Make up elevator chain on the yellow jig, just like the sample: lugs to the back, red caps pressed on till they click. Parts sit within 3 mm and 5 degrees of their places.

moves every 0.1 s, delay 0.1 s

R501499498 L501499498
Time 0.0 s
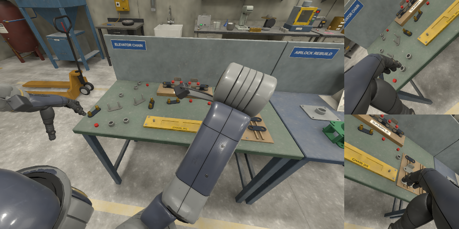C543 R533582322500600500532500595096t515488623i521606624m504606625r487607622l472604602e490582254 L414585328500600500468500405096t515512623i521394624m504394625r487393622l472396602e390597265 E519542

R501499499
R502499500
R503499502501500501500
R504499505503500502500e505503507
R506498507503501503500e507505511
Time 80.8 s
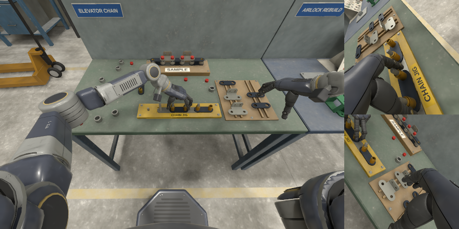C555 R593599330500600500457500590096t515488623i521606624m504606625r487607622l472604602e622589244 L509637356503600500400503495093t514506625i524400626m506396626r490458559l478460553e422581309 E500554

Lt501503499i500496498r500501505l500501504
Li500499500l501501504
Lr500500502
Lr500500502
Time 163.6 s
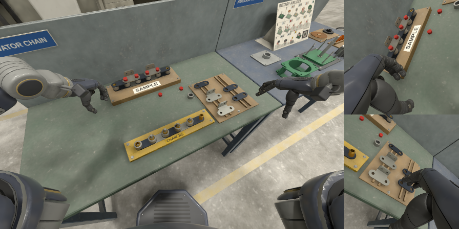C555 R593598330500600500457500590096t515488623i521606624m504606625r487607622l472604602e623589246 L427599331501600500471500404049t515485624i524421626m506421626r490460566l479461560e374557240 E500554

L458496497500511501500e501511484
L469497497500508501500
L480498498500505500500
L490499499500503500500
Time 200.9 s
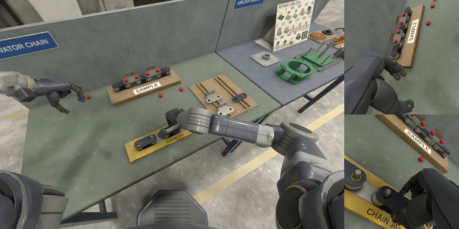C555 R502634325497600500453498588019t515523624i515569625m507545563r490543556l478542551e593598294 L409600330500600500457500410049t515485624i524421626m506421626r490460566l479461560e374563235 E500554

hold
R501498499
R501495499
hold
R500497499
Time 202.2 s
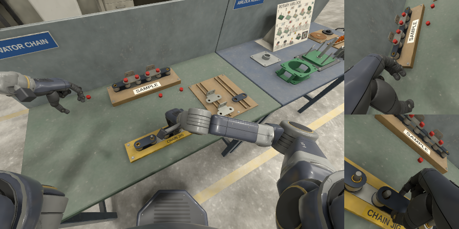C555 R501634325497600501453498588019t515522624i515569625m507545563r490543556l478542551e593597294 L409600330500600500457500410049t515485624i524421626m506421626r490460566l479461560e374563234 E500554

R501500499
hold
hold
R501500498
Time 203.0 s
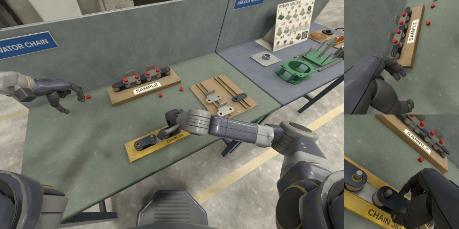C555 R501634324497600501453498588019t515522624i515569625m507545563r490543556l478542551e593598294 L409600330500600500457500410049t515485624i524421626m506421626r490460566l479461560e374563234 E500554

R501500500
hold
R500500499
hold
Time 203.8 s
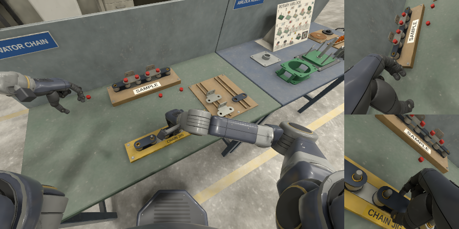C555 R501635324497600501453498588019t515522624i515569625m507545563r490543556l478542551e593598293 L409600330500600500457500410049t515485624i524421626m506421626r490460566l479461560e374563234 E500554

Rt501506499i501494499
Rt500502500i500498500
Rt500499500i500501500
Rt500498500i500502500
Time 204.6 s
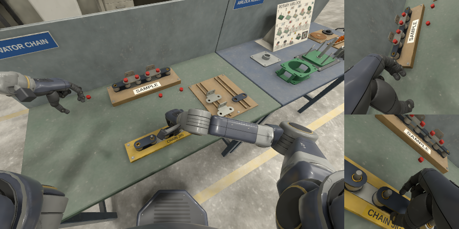C555 R501634325497600501453498588026t515518624i515574626m507545563r490543556l478542551e593598294 L409600330500600500457500410049t515485624i524421626m506421626r490460566l479461560e374563234 E500554

Rm500499509r500499504l501498506
Rt500499500l501499504
Rm500501504r500500502l500500503
Rl500500502
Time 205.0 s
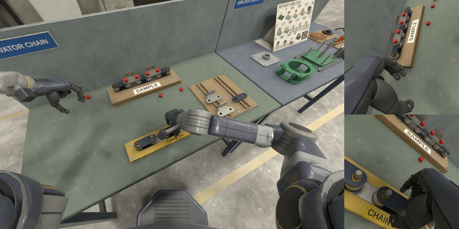C555 R501635325497600501453498588032t515514624i515579625m507543572r490541561l478539557e593598294 L409600330500600500457500410049t515485624i524421626m506421626r490460566l479461560e374563235 E500554

Rr500500502
Rm500500501r500500502
R501498499r500500502l501500501
R502493500l501500501
R505487501r500500502
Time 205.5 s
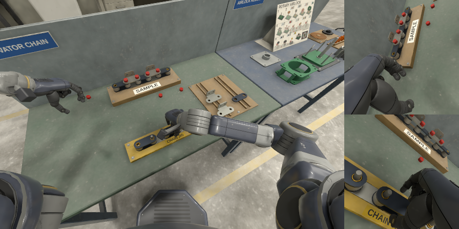C555 R501633325497600501453498588032t515514624i515579625m507544574r490541564l479539559e593597294 L409600330500600500457500410049t515485624i524421626m506421626r490460566l479461560e374563235 E500554

R513483505r500499501
R522482511
R533485518r500499501
R541489522500500499500e529486481
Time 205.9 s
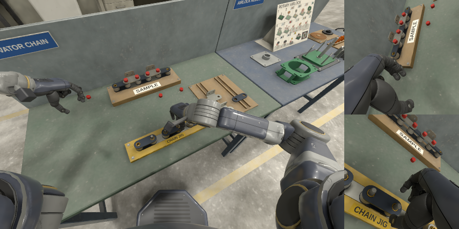C555 R508627328497600501453497588032t515514624i515579625m507544574r490540566l479539559e597595293 L409600330500600500457500410049t515485624i524421626m506421626r490460566l479461560e375563234 E500554

R545493525e529486478
R546496526e526489476
R546499525e522492476
R547499525
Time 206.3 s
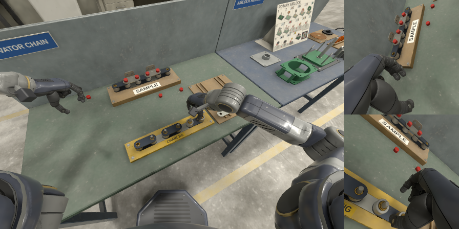C555 R527625340498600501453498588032t515514624i515579625m507544574r490540566l479539559e609589283 L409600330500600500457500410049t515485624i524421626m506421626r490460566l479461560e374563234 E500554

R547499526500500499500
R546499526
R545500525
R546500525e507493492
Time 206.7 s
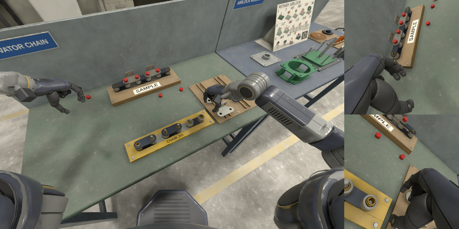C555 R547625352498600501453499588032t515514624i515579625m507544574r490540566l479539559e616587275 L409600330500600500457500410049t515485624i524421626m506421626r490460566l479461560e374563235 E500554

R546499525e505491497
R546499526500500499500
R546500526
R546500525
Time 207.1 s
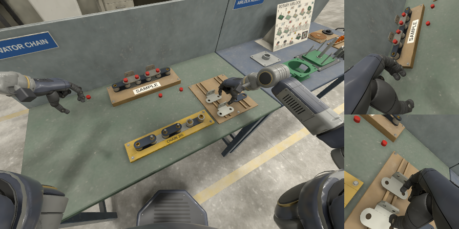C555 R568625363499600500453499588032t515514624i515579625m507544574r490540566l479539559e618584273 L409600330500600500457500410049t515485624i524421626m506421626r490460566l479461560e374563235 E500554

R546501525
R544503524500500499500e495495513
R539505521e495493514
R532507517
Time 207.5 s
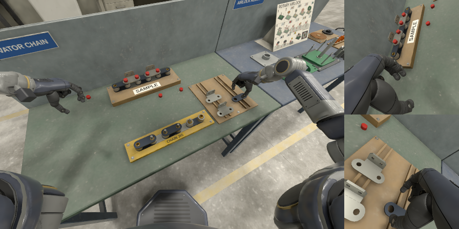C555 R589626376499600499453500588032t515514624i515579625m507544574r490540566l479539559e616582278 L409600330500600500457500410049t515485624i524421626m506421626r490460566l479461560e374563234 E500554

R521509511
R511509505
R505506501
hold
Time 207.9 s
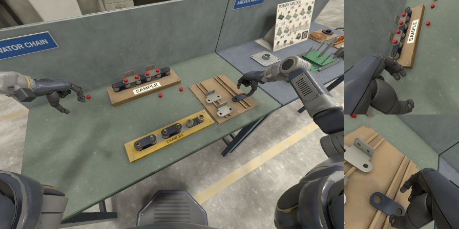C555 R595630379499600500453500588032t515514624i515579625m507544574r490540566l479539559e614582280 L409600330500600500457500410049t515485624i524421626m506421626r490460566l479461560e374563234 E500554

hold
hold
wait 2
R499499499
hold
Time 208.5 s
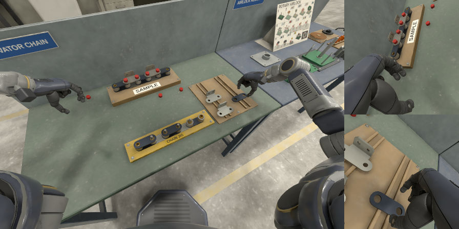C555 R595630379500600500453500588032t515514624i515579625m507544574r490540566l479539559e614583280 L409600330500600500457500410049t515485624i524421626m506421626r490460566l479461560e374563234 E500554

hold
hold
R499505499
R499512499
R499519499
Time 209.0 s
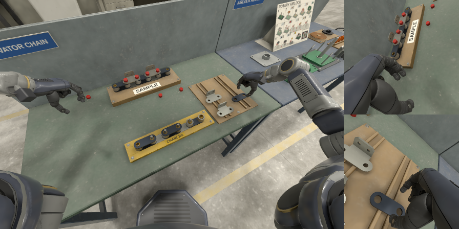C555 R595631379500600500453500588032t515514624i515579625m507544574r490540566l479539559e614583280 L409600330500600500457500410049t515485624i524421626m506421626r490460566l479461560e374563234 E500554

R499522499
R500518499
R501512499500500499500
R500505499
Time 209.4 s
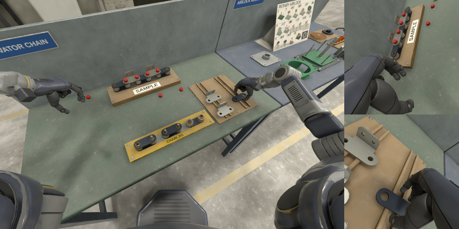C555 R595639379500600500453500588032t515514624i515579625m507544574r490540566l479539559e612588280 L409600330500600500457500410049t515485624i524421626m506421626r490460566l479461560e374563234 E500554

hold
hold
hold
Rt500505500i500495500
hold
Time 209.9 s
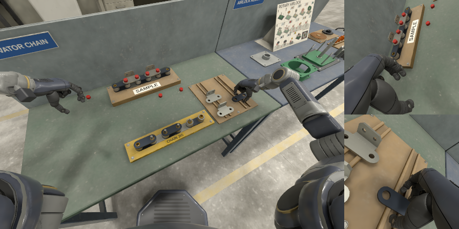C555 R595641379501600500453501588032t515514624i515579625m507544574r490540566l479539559e612588280 L409600330500600500457500410049t515485624i524421626m506421626r490460566l479461560e374563234 E500554

Rt500505500i500495500
Rt500504500i500494500
Rt500504500i500494500
Ri500494500
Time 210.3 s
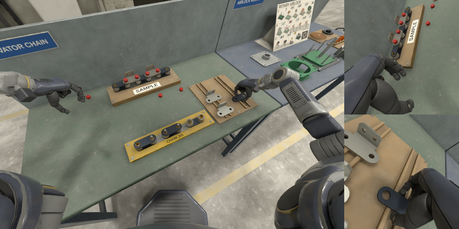C555 R595641379501600500453501588024t515520624i515573626m507544574r490540566l479539559e612588280 L409600330500600500457500410049t515485624i524421626m506421626r490460566l479461560e374563234 E500554

Rt500504500i500494500
Rt500502500i500497499
Rt500506499i501493498m500500498r500500498l500500499
Rt501510498i502489497m500500497r500500497l500500497
Rt501511497m500500497l501500497
Rt501512497i501488497m500500497r500500497
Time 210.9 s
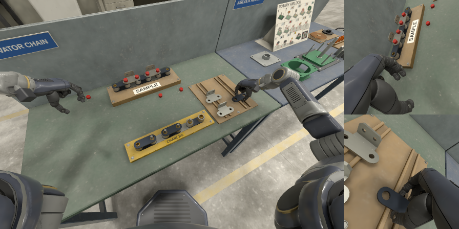C555 R595641379501600500453501588019t515522624i515569625m507544572r490540565l479539558e612588280 L409600330500600500457500410049t515485624i524421626m506421626r490460566l479461560e374563234 E500554

Rm500500497r500500497l501501498
Rm500500497l500500498
Rm500500497r500500497l500500498
R500496499t501510499i502489498m500500497l500500498
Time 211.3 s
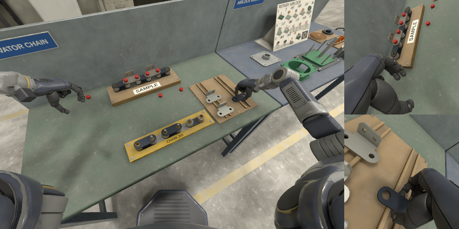C555 R595641379501600500453501588019t515522624i515568625m507544569r490540561l479540555e612588280 L409600330500600500457500410049t515485624i524421626m506421626r490460566l479461560e374563234 E500554

R500490499t500509499m500500497r500501497l500501498e502493502
R498482497i501490498m500500497l500501498e505489500
R493474494i501491498m500500497r500501498l500501498e507489498
R486472490m500501498r500501498e508490494
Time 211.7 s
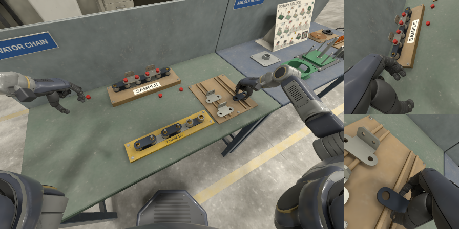C555 R594637379501600500453501588019t515522624i515568625m507544565r490540558l478540553e613586280 L409600330500600500457500410049t515485624i524421626m506421626r490460566l479461560e374563234 E500554

R478474486l500501499e507492494
R470479481t501509498r500501499e507494491
R462485476r500502499e506497491
R458490473i501492498e505499491
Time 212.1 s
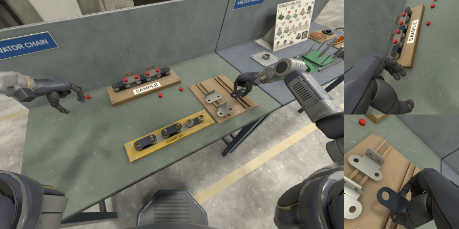C555 R585626373501600500453500588020t515522624i515568625m507545563r490541556l478542551e617582276 L409600330500600500457500410049t515485624i524421626m506421626r490460566l479461560e374563234 E500554

R456494473e503500494
R455497472e501501497
R455499472499501501500e499503500
R455500472e497503504
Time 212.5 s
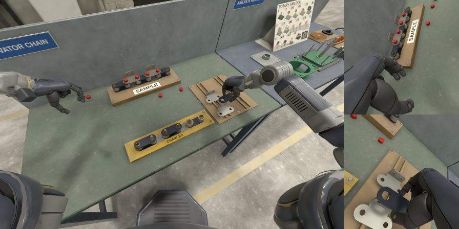C555 R566624362501600500453500588020t515522624i515568625m507545563r490543556l478542551e619582273 L409600330500600500457500410049t515485624i524421626m506421626r490460566l479461560e374563234 E500554

R455500472e496503507
R456500472e494503510
R456501473e491505513
R461502475e489507514
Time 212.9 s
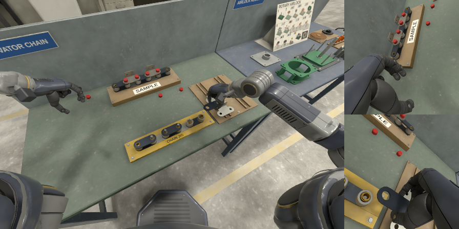C555 R546624350500600499454501589020t515522624i515568625m507545563r490543556l478542551e617584275 L409600330500600500457500410049t515485624i524421626m506421626r490460566l479461560e374563234 E500554

R467504479e489507514
R475506484e491506511
R485507489e494505506
R493505494
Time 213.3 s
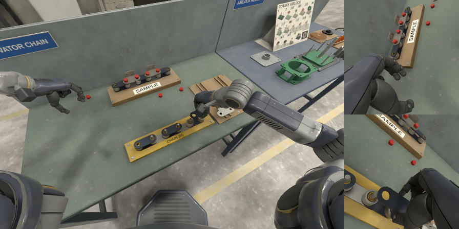C555 R531626341500600499454501589020t515522624i515568625m507545563r490543556l478542551e613587281 L409600330500600500457500410049t515485624i524421626m506421626r490460566l479461560e374563234 E500554

R497502497
R500500499
hold
hold
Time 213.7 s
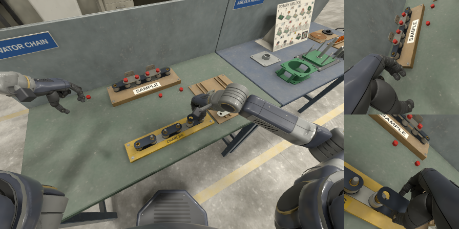C555 R529628339500600499454501589020t515522624i515568625m507545563r490543556l478542551e612588281 L409600330500600500457500410049t515485624i524421626m506421626r490460566l479461560e374563234 E500554

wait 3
R502500499
hold
hold
R500499499
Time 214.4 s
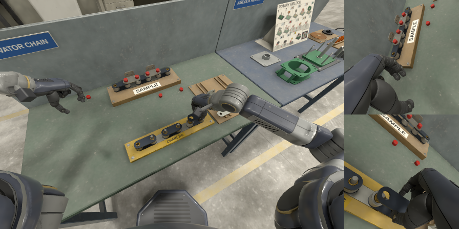C555 R530628339500600499454501589020t515522624i515568625m507545563r490543556l478542551e612588281 L409600330500600500457500410049t515485624i524421626m506421626r490460566l479461560e374563234 E500554

hold
R499499498501500500500
R498500497
R499503497501500499500
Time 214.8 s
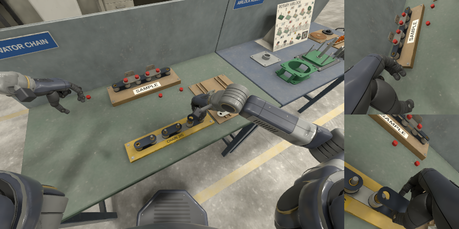C555 R529628339500600500454500589020t515522624i515568625m507545563r490543556l478542551e612588281 L409600330500600500457500410049t515485624i524421626m506421626r490460566l479461560e374563234 E500554

R500507498
R500510499
R501511500
R501510499
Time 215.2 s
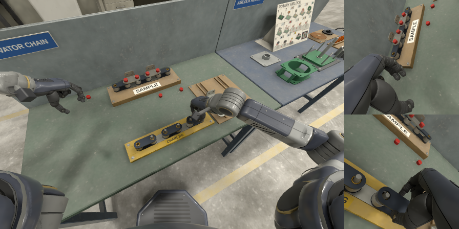C555 R529631339501600500454500589020t515522624i515568625m507545563r490543556l478542551e611590280 L409600330500600500457500410049t515485624i524421626m506421626r490460566l479461560e374563234 E500554

R500507499
R500503499
hold
hold
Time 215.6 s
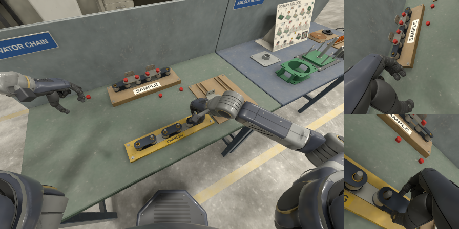C555 R529634339501600501454500589020t515522624i515568625m507545563r490543556l478542551e611592279 L409600330500600500457500410049t515485624i524421626m506421626r490460566l479461560e374563234 E500554

hold
R501496499
R501493499
hold
hold
